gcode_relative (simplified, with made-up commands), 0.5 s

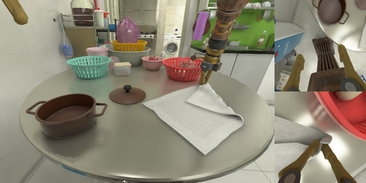R 412 -738 776, 15 -18 -97, -10 -98 17, 7. L 430 -13 1037, 0 0 -100, 0 -100 0, 100. Camera 158 -60 1020, 68 -59 -43, -65 -76 1

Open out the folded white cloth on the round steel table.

T1 G91 G1 X-12.2 Y26.5 Z40.7 A1.4 B0.7 C-1.4 S43.5
